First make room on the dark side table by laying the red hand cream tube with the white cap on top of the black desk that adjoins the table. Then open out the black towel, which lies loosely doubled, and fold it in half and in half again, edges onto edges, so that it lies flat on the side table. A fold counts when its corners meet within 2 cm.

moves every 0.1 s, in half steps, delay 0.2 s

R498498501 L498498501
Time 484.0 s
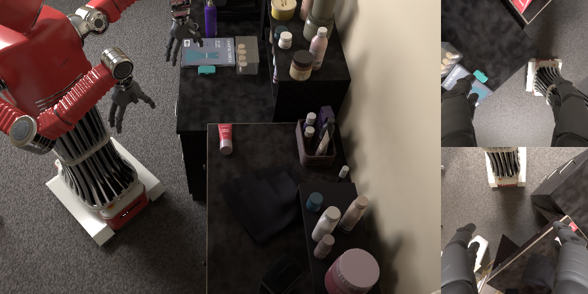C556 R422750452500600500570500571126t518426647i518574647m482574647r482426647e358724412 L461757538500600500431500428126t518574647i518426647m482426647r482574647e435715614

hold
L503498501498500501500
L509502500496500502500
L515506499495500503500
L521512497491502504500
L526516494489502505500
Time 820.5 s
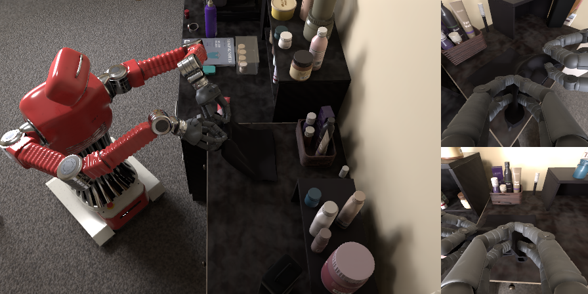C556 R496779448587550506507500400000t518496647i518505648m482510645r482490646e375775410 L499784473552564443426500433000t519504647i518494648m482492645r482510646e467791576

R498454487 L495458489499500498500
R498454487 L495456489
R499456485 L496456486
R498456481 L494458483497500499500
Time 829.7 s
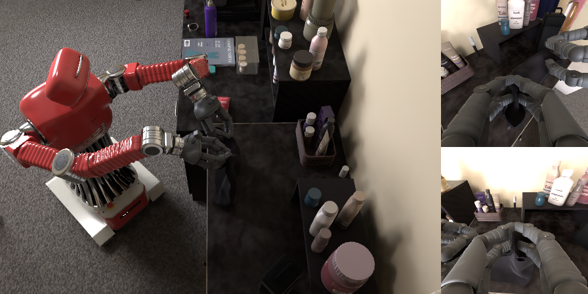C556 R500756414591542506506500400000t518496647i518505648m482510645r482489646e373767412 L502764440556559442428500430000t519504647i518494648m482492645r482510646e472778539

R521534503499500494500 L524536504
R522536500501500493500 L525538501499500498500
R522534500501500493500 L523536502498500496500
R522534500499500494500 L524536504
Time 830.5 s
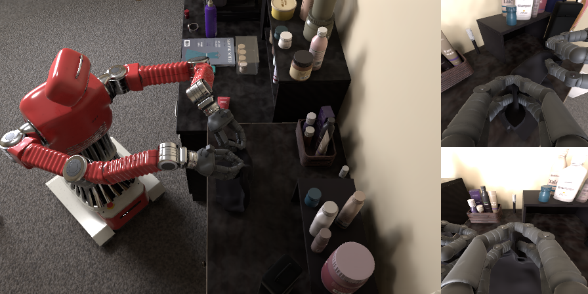C556 R511773414594534506507500400000t518496647i518505648m482510645r482490646e378779414 L513781440558555440428500430000t519504647i518494648m482492645r482510646e474788545

R512528501499500498500 L513530505499500498500
R509524500498500496500 L511526504499500498500
R507524501 L510524502499500498500
R507520501 L507520501
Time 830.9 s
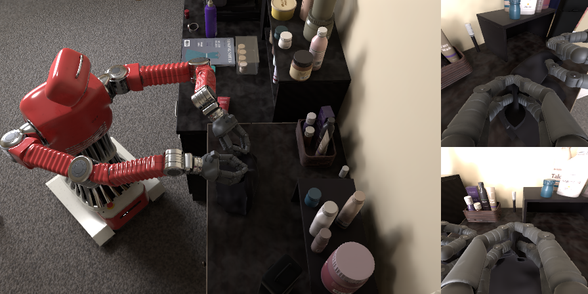C556 R515780414595532506507500400000t518496647i518505648m482510645r482489646e380783416 L517789440559554439428500430000t519504647i518494648m482492645r482510646e474793548

R507516501 L505518502
R504512500501500497500 L504514503
R503510501 L504510503499500498500
hold
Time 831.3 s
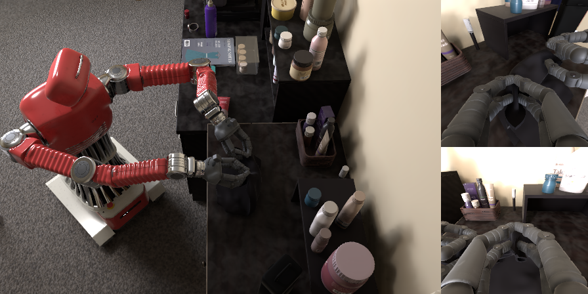C556 R517785414595531506507500400000t518496647i518505648m482510645r482490646e381786417 L519794440559553439428500430000t519504647i518494648m482492645r482510646e474795550

R498498501
hold
hold
hold
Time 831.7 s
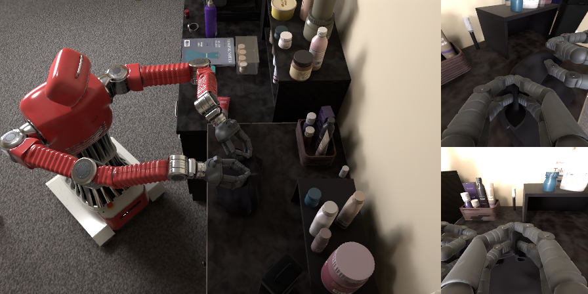C556 R517787414595530506507500400000t518496647i518505648m482510645r482490646e381788417 L519795440559552439428500430000t519504647i518494648m482492645r482510646e474796550

R492496502499500503500 L494496501501500502500
R487498500 L489498501
R482500500499500503500 L483498501503500501500m500531481
R478506500500500504500 L480500500504500503500
R471506500499500507500 L474500501504500503500
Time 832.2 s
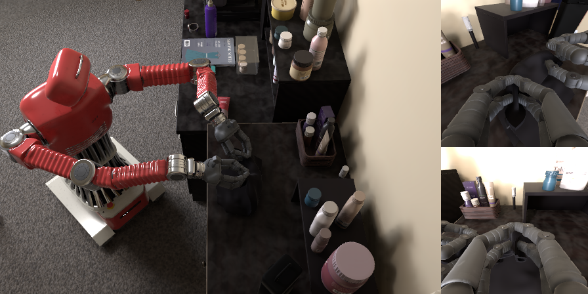C556 R516787414595531506507500400000t518496647i518505648m482510645r482490646e380788415 L518795440559553439428500430000t519504647i518494648m482492645r482510646e474796550

R467508500499500507500 L471502500504500503500
R465510501499500507500 L470502501504500503500
R464512499499500507500 L467504500504500505500
R464512499500498509500 L467506500504500505500
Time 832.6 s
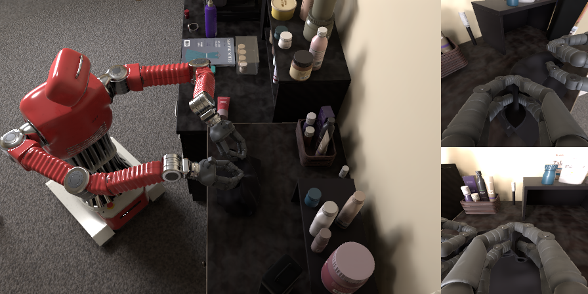C556 R510789414593535506506500400000t518496647i518505648m482510645r482490646e376789407 L513796440558556440428500430000t519504647i518494648m482492645r482510646e474796550

R462514500500498509500 L467506500504502503500
R463516502499500507500 L469508499504502503500
R465516501499500507500 L471510498504502503500
R467516500499500507500 L471510500504502503500
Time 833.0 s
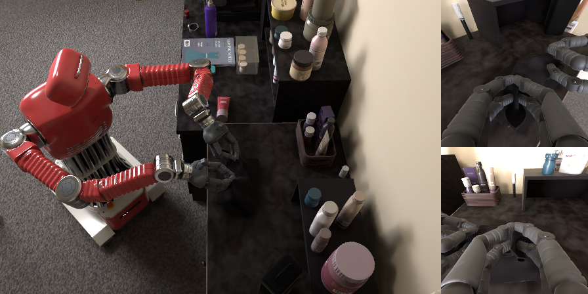C556 R502793414591541506507500400000t518496647i518505648m482510645r482490646e370790399 L506798440556559442428500431000t519504647i518494648m482492645r482510646e474796549

R465518501499500507500 L471510500504502503500
R467518500499498507500 L475512499504502503500e500496500
R469522499499498507500 L475516499504502503500
R471522500501500506500 L478514500502502504500
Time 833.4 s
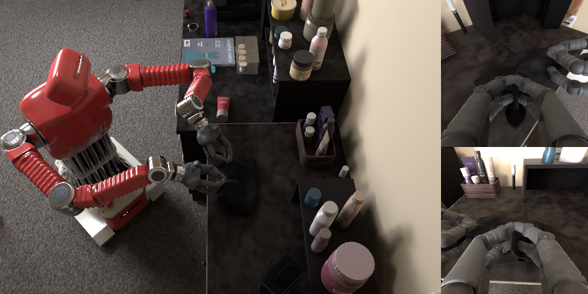C556 R495797414589545505506500400000t518496647i518505648m482510645r482490646e365791393 L500801439554561442427500432000t519504647i518494648m482492645r482510646e474796548

R478522500500500504500 L479514499
R485522501 L484514499
R489522501 L488516499
R490518502 L491516500
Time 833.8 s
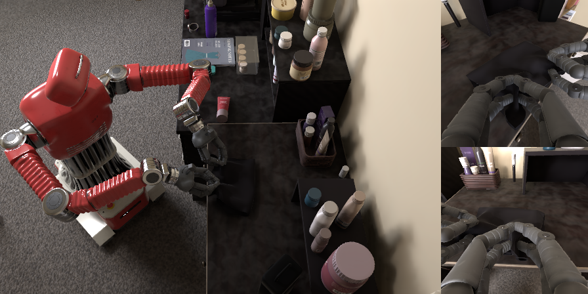C556 R489803414587549506507500400000t518496647i518505648m482510645r482490646e361793388 L495805439552563443426500433000t519504647i518494648m482492645r482510646e474796548

R493514503 L494514501
R495512503 L496510502
R496510502 L496508502
L496504502
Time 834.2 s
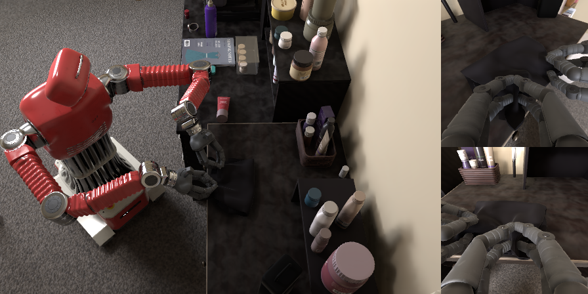C556 R487808414587549506507500400000t518496647i518505648m482510645r482490646e359796387 L493809438552563443426500433000t519504647i518494648m482492645r482510646e474798549

R498498501
hold
hold
L503496501
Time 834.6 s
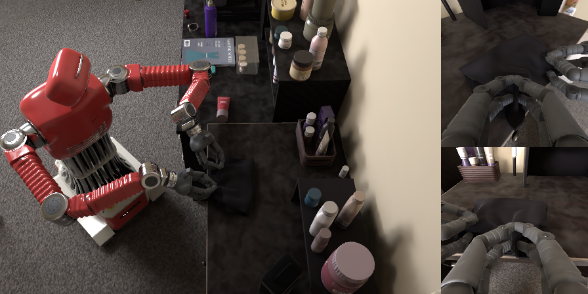C556 R487810414587549506507500400000t518496647i518505648m482510645r482490646e359797386 L493811438552563443426500433000t519504647i518494648m482492645r482510646e474799549

L507496501
R501496502 L509496500
R503496501 L513498500
L514496502
R502496499 L512496501502500499500
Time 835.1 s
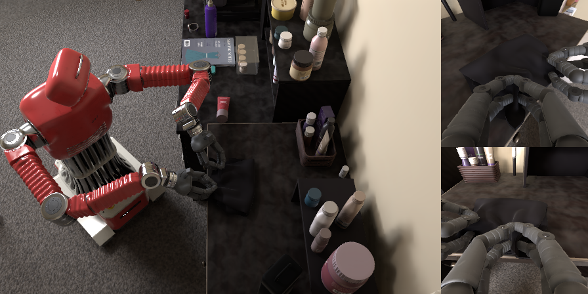C556 R487810414587549506507500400000t518496647i518505648m482510645r482490646e359797387 L494811438552563443426500433000t519504647i518494648m482492645r482510646e474799549

L509496500
R500496500 L507496501500500500500
hold
hold
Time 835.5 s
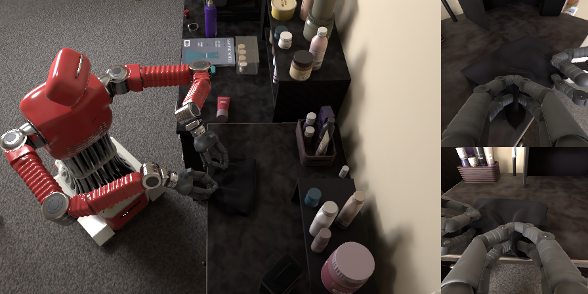C556 R488809414587549506507500400000t518496647i518505648m482510645r482490646e360797387 L497811438552564443426500433000t519504647i518494648m482492645r482511646e474799549

hold
R498496501
R498494501 L498492501
R498492501 L496486502
R498488501 L493480503
R496486502 L490476502
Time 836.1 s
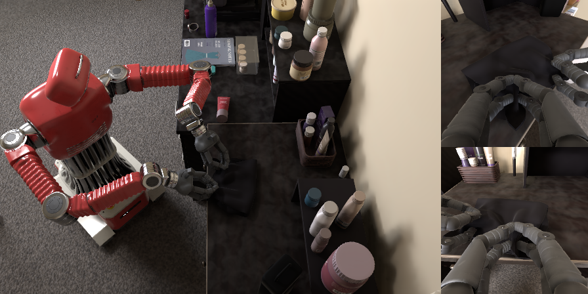C556 R488809414587549506507500400000t518496647i518505648m482510645r482490646e360797387 L497810438552564443426500433000t519504647i518494648m482492645r482511646e474799549

R496486502 L492472502
R498486501 L492472502
R499488503 L492476502
R499490503 L494484501
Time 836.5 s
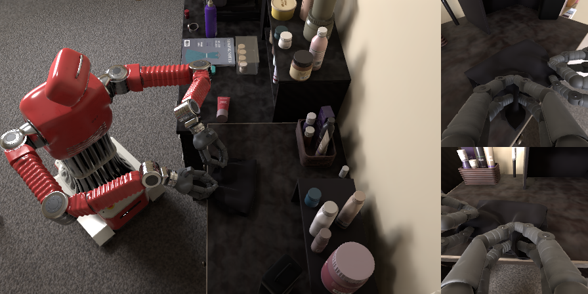C556 R488807414587549506507500400000t518496647i518505648m482510645r482490646e360796387 L496806438552564443426500433000t519504647i518494648m482492645r482511646e474797548

hold
hold
hold
L498498501
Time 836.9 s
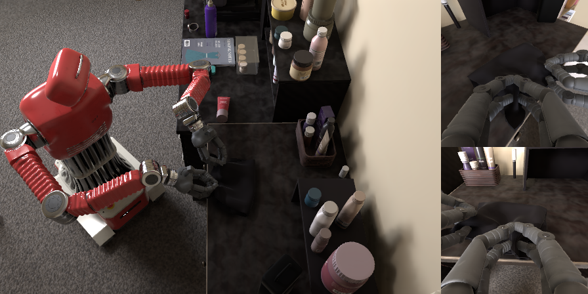C556 R488806414587549506507500400000t518496647i518505648m482510645r482490646e360795387 L495803438552564443426500433000t519504647i518494648m482492645r482511646e474796547

R498500501 L496508502503500496500
R496502502 L496520502507500492500
R496504502 L497526499509500491500
R498504501 L496526497509500491500
R499504498 L497526499508500489500
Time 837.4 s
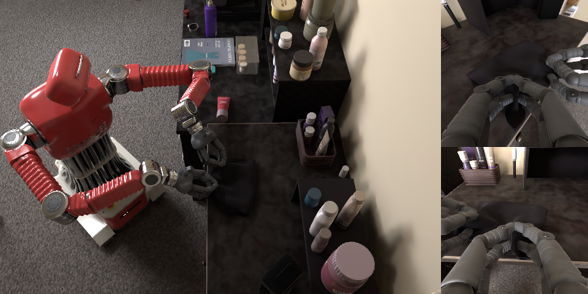C556 R488807414587549506507500400000t518496647i518505648m482510645r482490646e360795387 L495806438554564445426505433000t519504647i518494648m482492645r482511646e474796547

R499506498 L497526499506500490500
R498506501 L498520501505500496500
R498504501 L498514501
R497502499 L499512503
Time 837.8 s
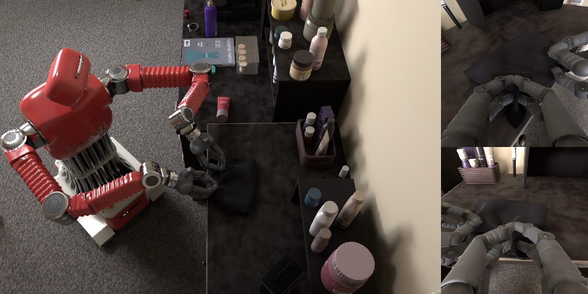C556 R488809414587549506507500400000t518496647i518505648m482510645r482490646e360796387 L495812438558563448427513433000t519504647i518494648m482492645r482511646e474798545

R496502500 L499512503t500475484i500537474m500530481
L499508503502500499500t500482489i500528482m500523487r500474486
R500498500 L500506504503500496500t500493496i500513493m500511496r500486495
L499504507504500498500t500506499i500497498m500498501r500499500
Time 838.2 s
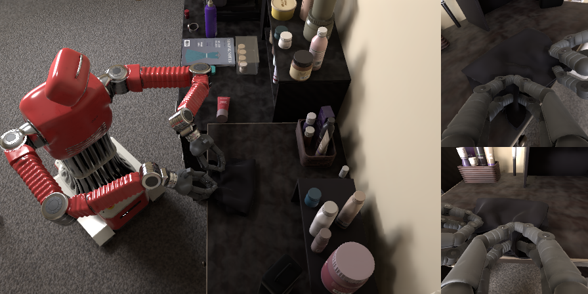C556 R487810414587549506507500400000t518496647i518505648m482510645r482490646e360797387 L494814438558563449427514433000t519504647i518494648m482492645r482510646e474799545

L501504511t500503500i500498499m500500502r500497501
L502504510t500505500i500495499m500497501r500499500
L504504509499498503500i500497500m500498501r500497499
L504504509498498505500t500506500i500494500m500493501r500499498
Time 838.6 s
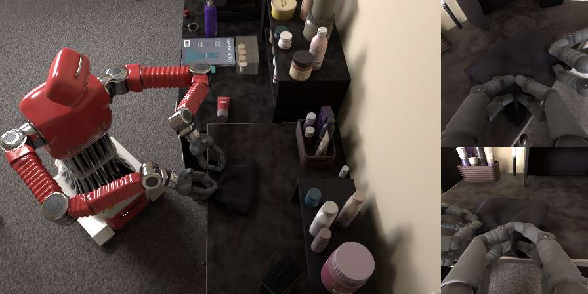C556 R488810414587549506507500400000t518496647i518505648m482510645r482490646e360797387 L494814439559563449427516434000t519508646i518492647m482491646r482513648e474799546

L502504510498500505500t500501500i500499500m500496501r500496497
L503504512497500504500t500504500i500496500m500492501r500498497
L503504512499500503500t500501500i500498500
L502502510499500503500t500505500i500495500m500490501r500500498
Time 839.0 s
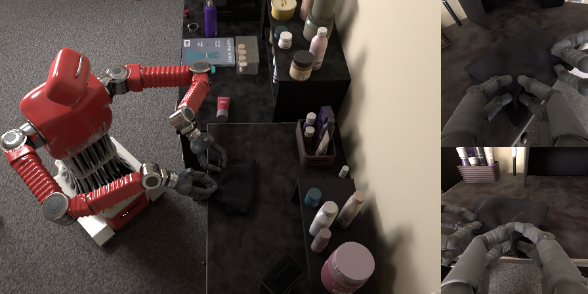C556 R488810414587549506507500400000t518496647i518505648m482510645r482489646e360797387 L495814440558563448427512433008t519512647i518488647m482489646r482515647e474799547

Rm500469481 L502502508499500503500t500502500i500498500m500494501r500497498
L502502508499500503500t500504500i500495500m500492500r500499498
L502502508499500503500t500502500i500498500m500499499
L502502510t500505500i500495500m500499499r500501498
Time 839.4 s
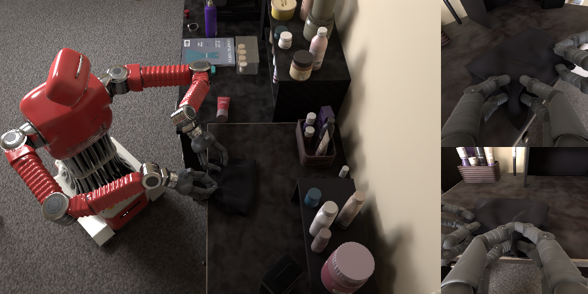C556 R488810414587549506507500400000t518496647i518505648m482510645r482489646e360797387 L495814441557563447426509433015t519516647i518485647m482480647r482519647e474800550

L502502510501500502500t500502500i500498500m500502500r500498499
L502502508501500502500t500505500i500495500m500498500r500501499
L501502506501500502500t500507500i500492500m500495500r500503499
L501502506501500502500t500510500i500489500m500491500r500507499
